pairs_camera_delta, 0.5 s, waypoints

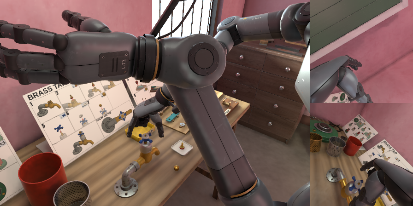R -31 100 832, -1 84 55, -99 -6 9, 61, tips 17 -5 123, 28 101 125, 6 43 75, -13 40 67. L -157 -103 329, -86 -41 31, 49 -46 74, 96, tips 17 13 122, 29 -106 123, 6 -107 125, -18 -107 121. Base. Camera 721, 0 -84 -55

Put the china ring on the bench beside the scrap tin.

R: position x=+0 y=+20 z=+13 rotation rx=-0.2 ry=+0.1 rz=+0.3 grip=-24 thumb thumb_x=+0 thumb_y=+17 thumb_z=-13 index index_x=-1 index_y=-16 index_z=-8 middle middle_x=+0 middle_y=+0 middle_z=-1 ring ring_x=+0 ring_y=+0 ring_z=+0 | L: position x=-1 y=+0 z=+0 | base forward=+0 left=+0 turn_left=+0.0
